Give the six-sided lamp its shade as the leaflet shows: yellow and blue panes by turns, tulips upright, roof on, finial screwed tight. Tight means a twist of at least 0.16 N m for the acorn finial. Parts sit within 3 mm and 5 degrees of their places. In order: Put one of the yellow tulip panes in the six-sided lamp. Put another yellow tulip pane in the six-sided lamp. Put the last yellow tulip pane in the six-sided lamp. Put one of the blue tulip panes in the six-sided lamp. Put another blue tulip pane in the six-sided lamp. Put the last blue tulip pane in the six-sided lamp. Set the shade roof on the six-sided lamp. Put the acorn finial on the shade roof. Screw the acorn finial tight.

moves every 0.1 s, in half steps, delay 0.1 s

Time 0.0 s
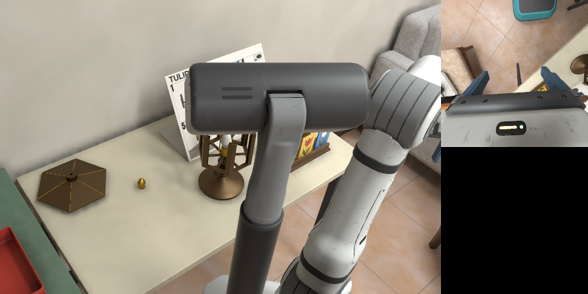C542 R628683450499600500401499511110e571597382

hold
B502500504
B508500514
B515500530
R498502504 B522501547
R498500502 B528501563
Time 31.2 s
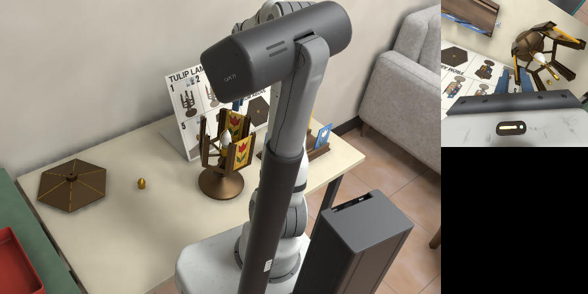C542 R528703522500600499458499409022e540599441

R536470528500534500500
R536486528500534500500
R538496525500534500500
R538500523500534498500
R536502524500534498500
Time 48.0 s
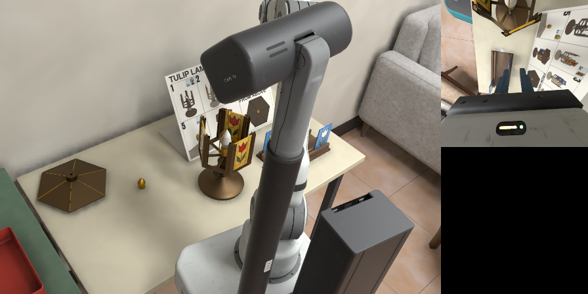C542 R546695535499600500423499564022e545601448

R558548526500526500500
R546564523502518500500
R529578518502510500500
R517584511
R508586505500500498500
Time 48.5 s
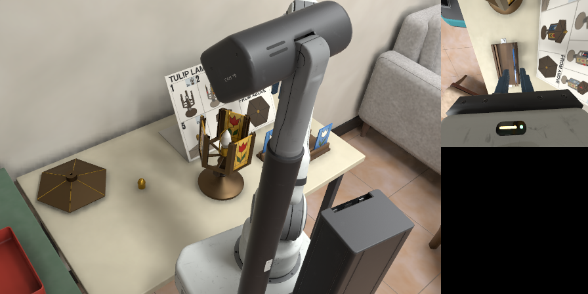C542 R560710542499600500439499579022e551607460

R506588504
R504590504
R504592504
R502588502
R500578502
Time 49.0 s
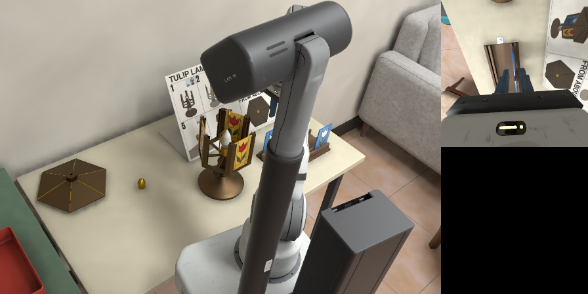C542 R562735543500600500439500579022e553615473

R500562502
R500544502
R500522500
hold
hold
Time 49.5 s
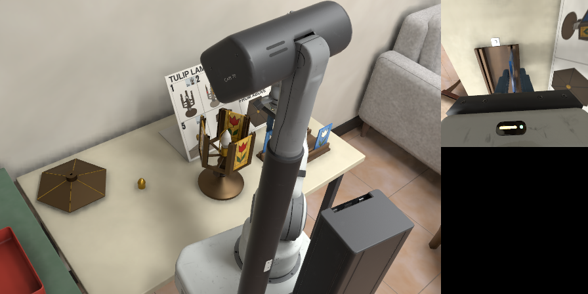C542 R562750544500600500439500579022e554622481

hold
R502500498500500500494
R504500496
hold
R500500498500500500494
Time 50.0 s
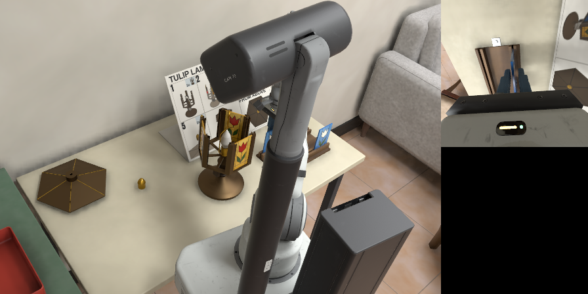C542 R562750543500600500438500579016e554622481

hold
R500498500500500500497
hold
R500500500500500500497
R500500500
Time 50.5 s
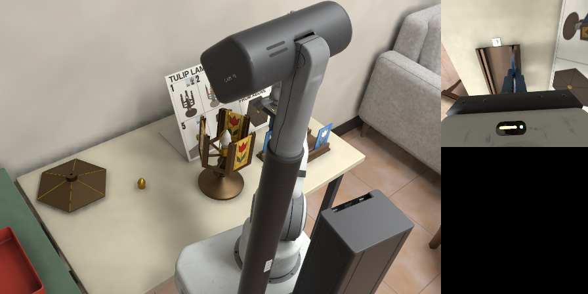C542 R562750543500600500438500579004e554622481

hold
R500498500500500500504
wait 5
R500480500
R500460500
R500440498
R502430500
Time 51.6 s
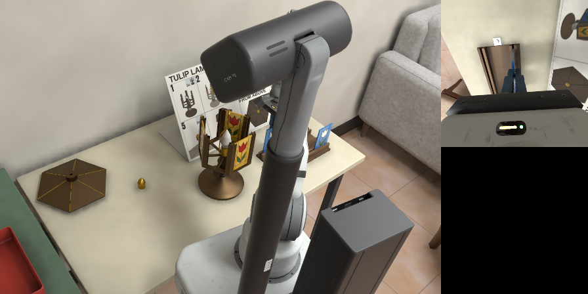C542 R562746543500600500438500579004e554620478

R502416500
R502408496
R500404494500498500500
R498404494500494500500
R493406492500490500500
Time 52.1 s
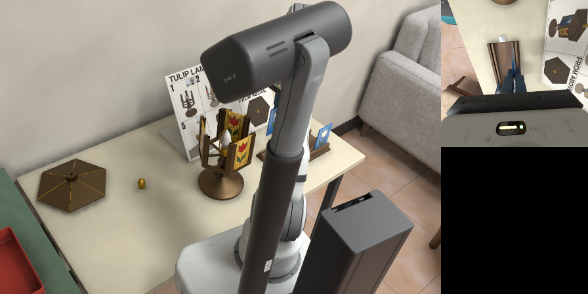C542 R562720542500600501438499578004e552609463

R491408489500486500500
R491408487500484500500
R491408485498480500500
R487408481498476500500
R482416475500472500500
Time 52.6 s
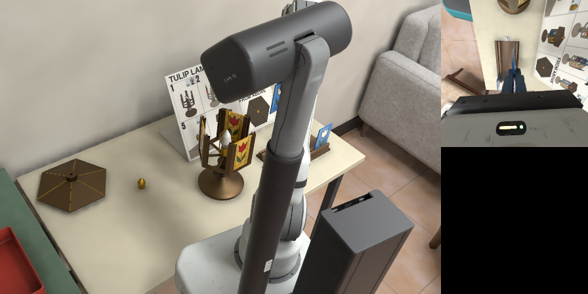C542 R560697539500600501428499569004e550603453

R476436466500468500500
R471458460500466500500
R467476458498466500500
R465486458498466502500
R467494456500466502500
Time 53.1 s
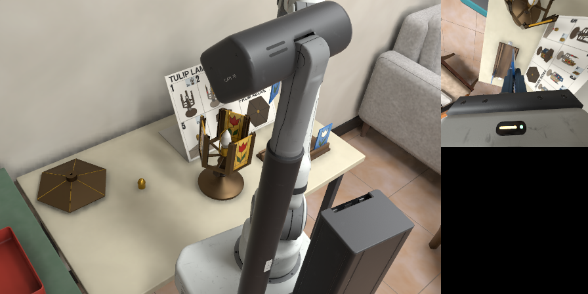C542 R553682530500600500410500545004e547599440

R467498452500466500500
R466500450500466500500
R469504452500466500500
R469504452498466500500
R469502454498468500500
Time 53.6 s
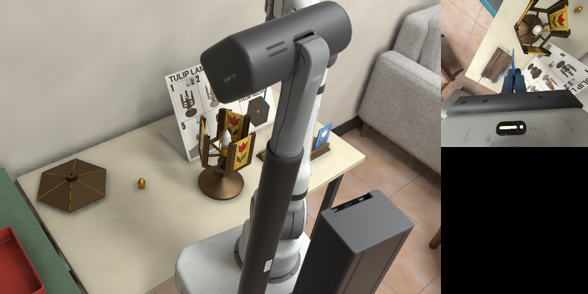C542 R543682516500600500401499510004e544595425

R471506460500468500500
R478512466500472500500
R486526479500482500500
R495536492
R500524500498498502500
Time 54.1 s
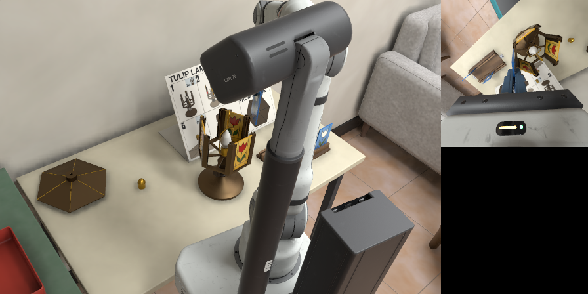C542 R537686507500600500401500487004e544595420

R502508500
R500500498500500500500
hold
hold
hold
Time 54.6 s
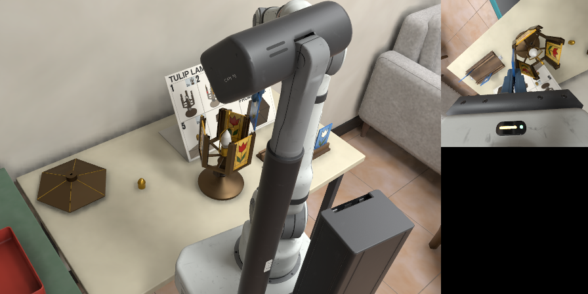C542 R537688507499600500401499486004e544595421

R498502500
R496502502
R496502502
hold
R500500500
hold
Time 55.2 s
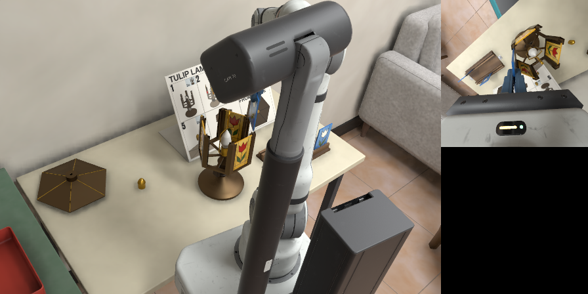C542 R537689507499600500401499486004e544595421

hold
R500500500
R502502500
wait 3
R498500500
R498502502
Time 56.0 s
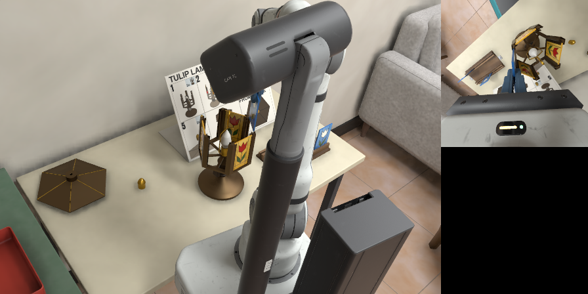C542 R537689507499600500401499486004e544595422

R500504502
R500506500
R500506498
R500506500
R502506500
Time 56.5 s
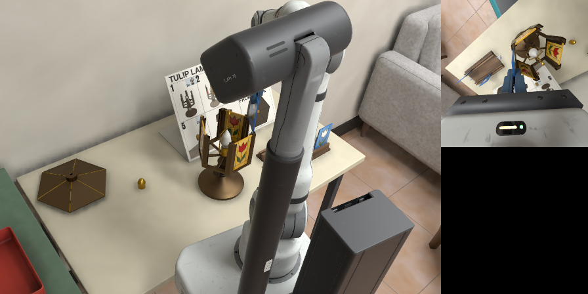C542 R537691507499600500401499486004e544595422

R502504500
hold
hold
R502508498
R500514498
R500522500
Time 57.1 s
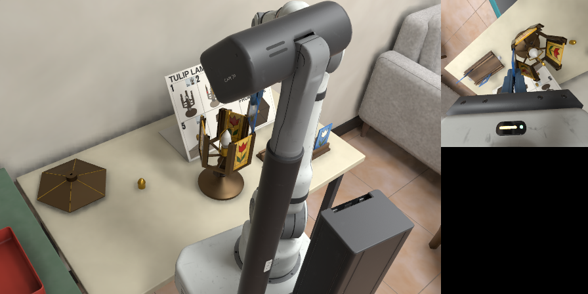C542 R537693507499600500401499486004e544595423

R500530502
R500536502
R500536500
R500536500
R500536500
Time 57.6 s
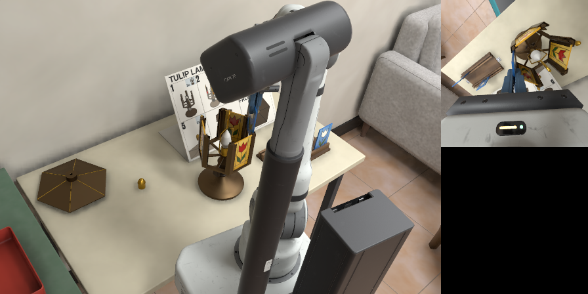C542 R537701508499600499401499486004e544596427

R502538500
R502538498
R502536498
R502534500
R500532500
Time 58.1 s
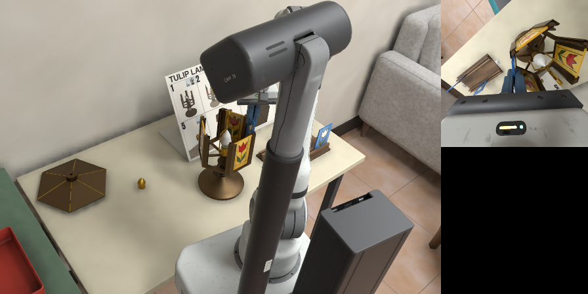C542 R537711507499600500401499486004e543597433

R500530502
R500524500
R502518500
R502510500
hold
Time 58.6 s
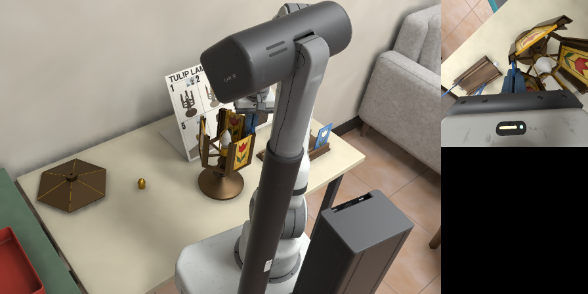C542 R537718508499600500401499486004e543598438

hold
R502502500500500500518
hold
hold
hold
hold
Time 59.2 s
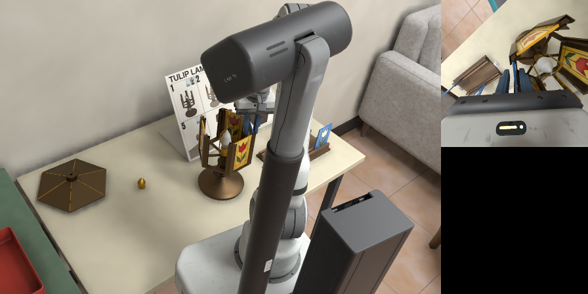C542 R537719508499600500401499486022e543598438

R500482500
R500462500
R498442498
R500432502500504500500
R511434519500514500500
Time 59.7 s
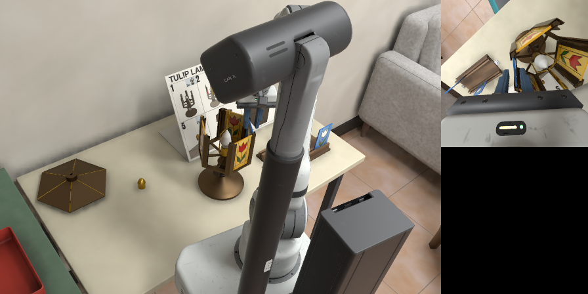C542 R537711507499600500401499486022e543597433

R527444538500522500500
R538466549498528500500
R542486551498532500500
R544496551500532500500
R544500549502532498500
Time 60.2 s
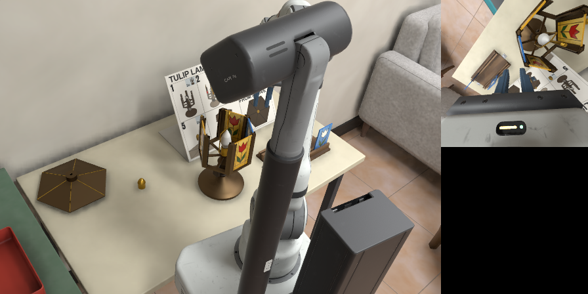C542 R545699519499600499401499510022e545598437

R543502547502532498500
R541502547500532500500
R539500547500532500500
R540498549500532500500
R540500549500530500500
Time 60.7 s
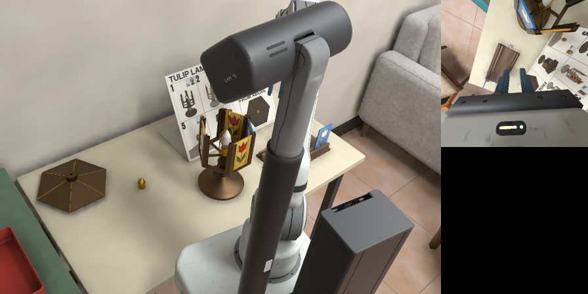C542 R557699532499600500408499540022e549602449

R541500547502530500500
R541500547502532498500
R541498547500532498500
R542504549500532500500
R542512549500532500500
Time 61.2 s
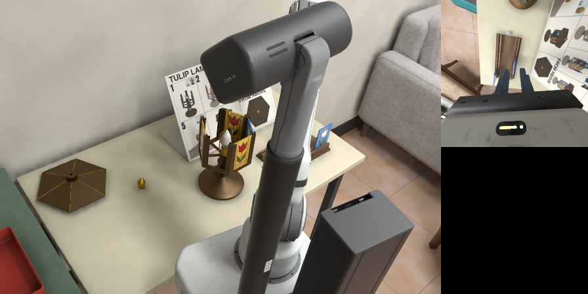C542 R567699544500600500422500563022e553606458

R539532545502528500500
R535556542502522500500
R524576526500512500500
R513586511
R506590504
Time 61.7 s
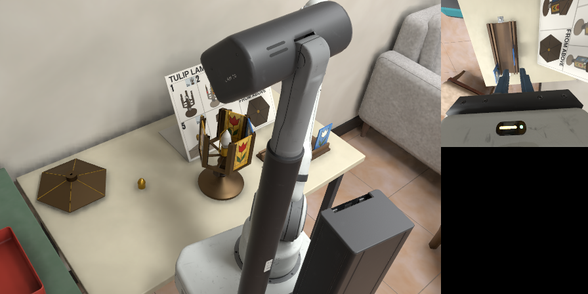C542 R577710555499600500438499579022e558615471

R506590504
R506590504
R504588504
R502582502
R502576502
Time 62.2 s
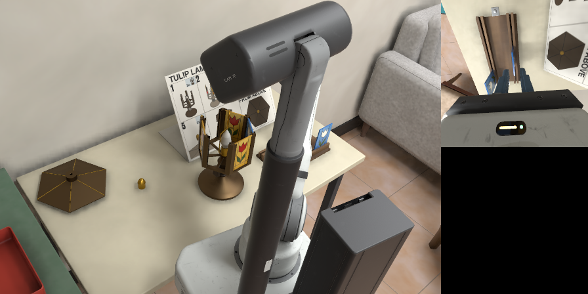C542 R578735556499600500438500579022e561624481

R500560502
R500544500
R500522500
hold
hold
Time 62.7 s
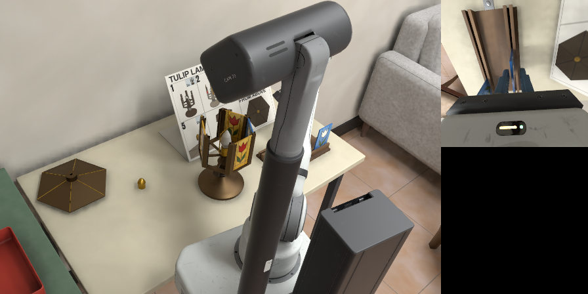C542 R578750557499600500438500579022e562631487

hold
hold
R500500496500500500494
R502500494
R502500496500500500494
R500500498500500500494
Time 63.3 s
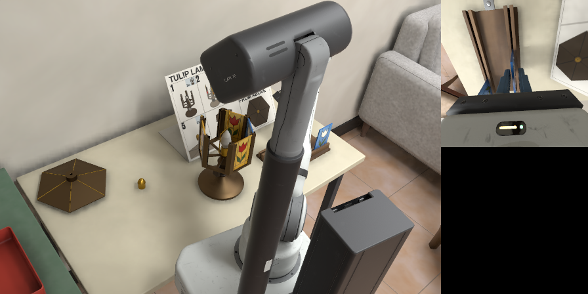C542 R578750556499600500438499579016e562630487

R500500500
R500500500500500500497
hold
R500500500500500500497
hold
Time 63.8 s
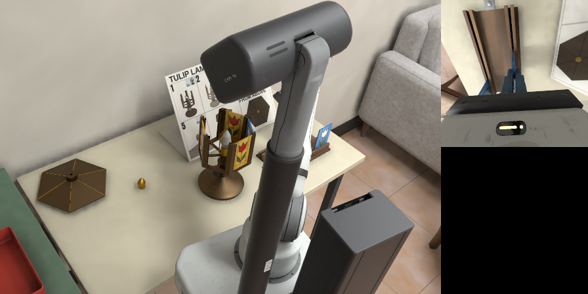C542 R579750556499600500438499579004e562630487

hold
R500480500500500500504
R500458500
R502436498
R502422496
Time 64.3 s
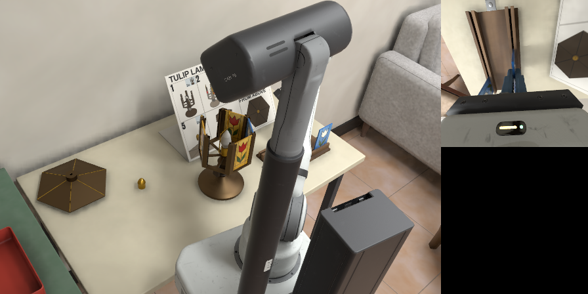C542 R579746556499600500438500579004e562628485

R500412496
R498406500
R498404502
R498406500
R494406496
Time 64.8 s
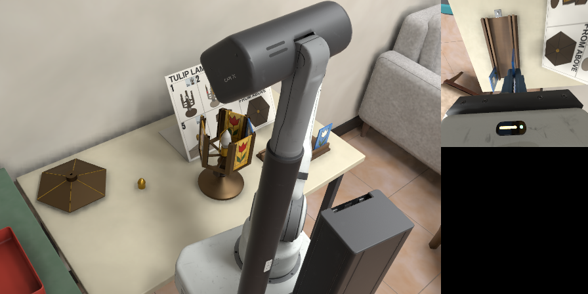C542 R578719556499600500438499579004e559617474

R487406493
R485406491
R483406489
R475410488
R463418485
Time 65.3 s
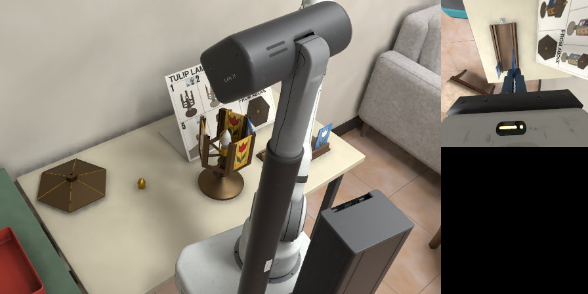C542 R575696554500600500438499579004e556611466

R446436474
R433458463
R425478457
R421492455
R419500456
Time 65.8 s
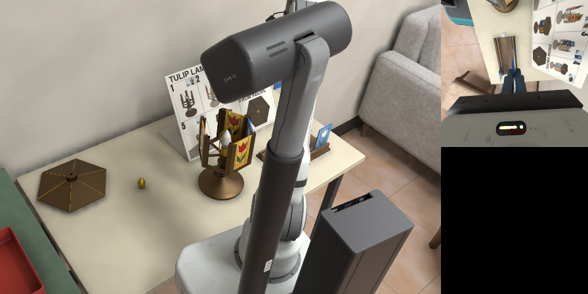C542 R560681546500600500438499579004e550604455

R415498454
R415496454
R415496454
R415498456
R415500458
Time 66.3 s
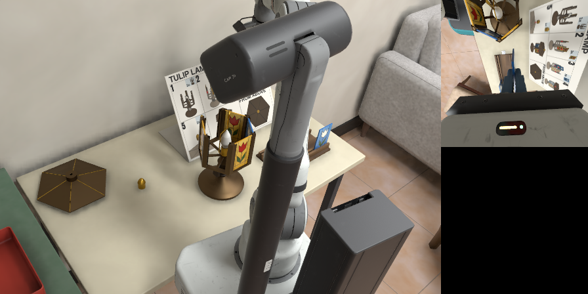C542 R537681533500600500438500579004e543599443

R413502458
R413504460
R419508462
R429512467
R458526479
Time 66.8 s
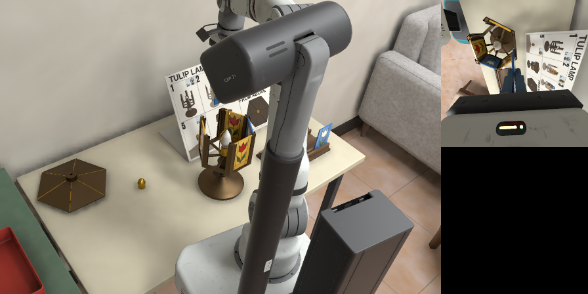C542 R514682522500600500438500579004e538598436

R487536491
R500526500
hold
hold
hold
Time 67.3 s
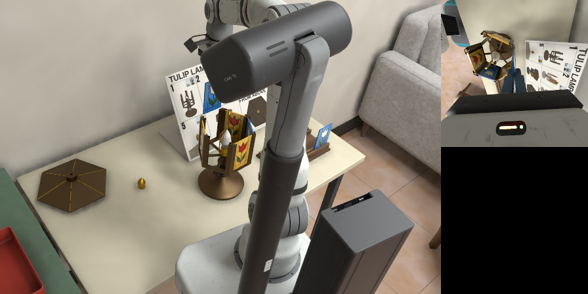C542 R508688519499600500438500579004e537598436

R502500498
R504500496
R506502494
R506502494
hold
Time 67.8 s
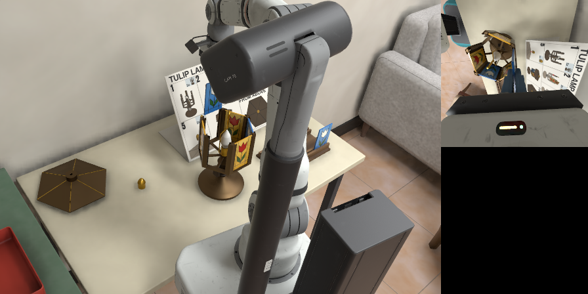C542 R509688518499600500438499579004e537598435

hold
R500500500
hold
R500500500
hold
hold
R498502500
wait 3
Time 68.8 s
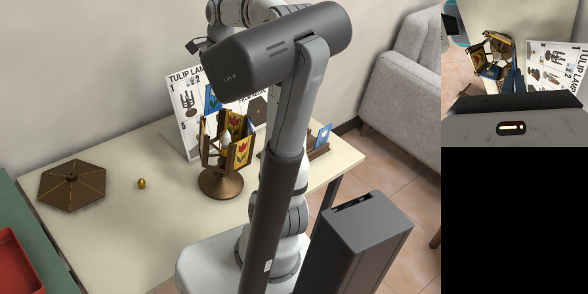C542 R509689518499600500438500579004e537598435

R500500502
R500502502
R500504500
R500504498
R500506500
R500506500
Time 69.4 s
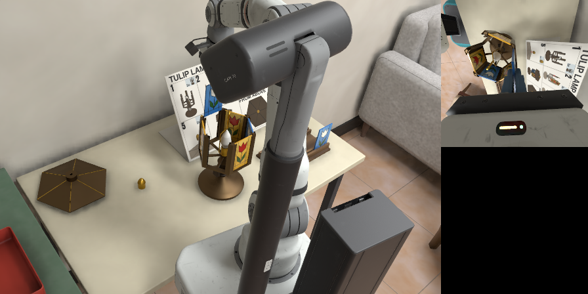C542 R509690518499600500438500579004e537598436

R500506500
hold
hold
hold
R500508498
R500516498
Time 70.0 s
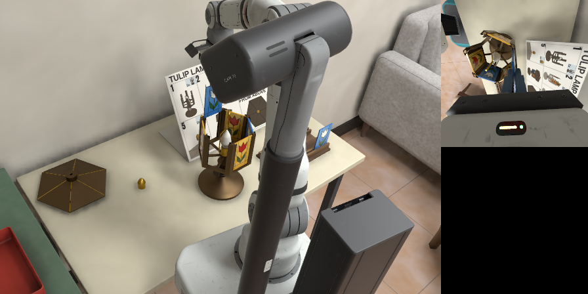C542 R509691518499600500438499579004e537598436

R500524500
R500530500
R500536500
R498538500
R500536500
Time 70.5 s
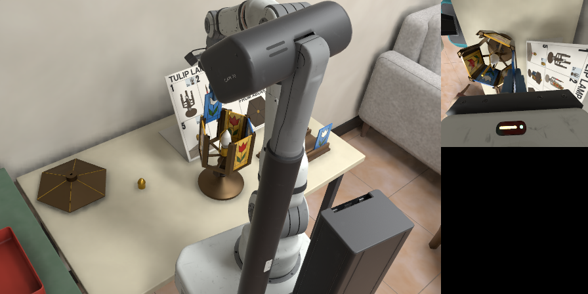C542 R509698518499600500438499579004e536599439

R500534500
R500534498
R500534498
R500536498
R502536498
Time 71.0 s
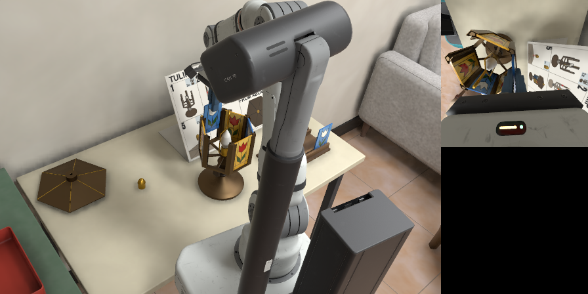C542 R509708518499600501438499579004e534600443

R502534498
R502532496
R502526496
R502518496
R500508496
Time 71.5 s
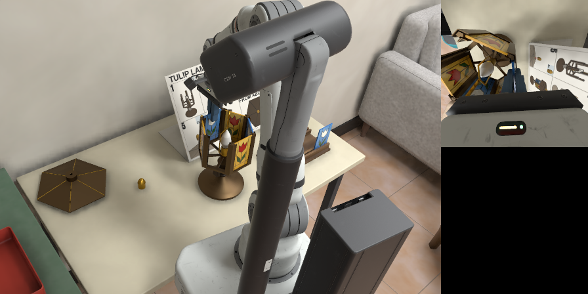C542 R509717518499600500438499578004e533602448

hold
hold
R502502496500502500518
R502500496
hold
hold
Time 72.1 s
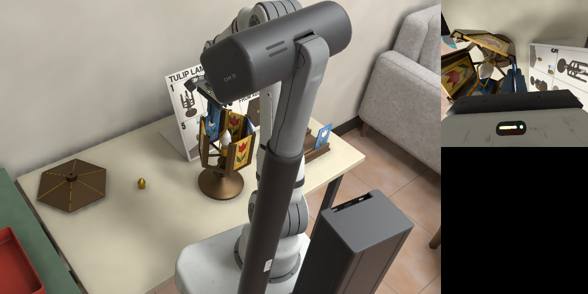C542 R509718518499600500438499579014e533602448

hold
hold
R500482500
R498464500
R500444500
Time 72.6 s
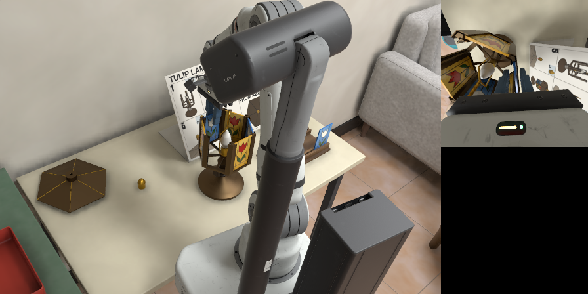C542 R509717518499600500439499579022e533602447

R506434502
R527434508
R551442516
R572464525
R584486528
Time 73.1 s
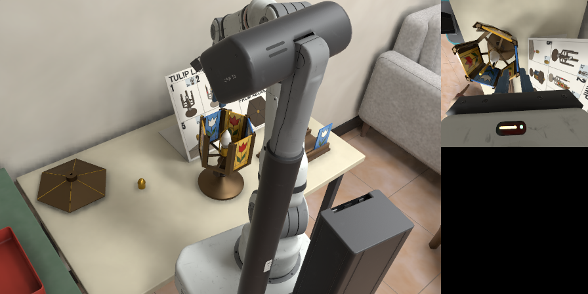C542 R514701520499600501439499579022e537599440

R590498528
R590500528
R588502524
R586504524
R584502526
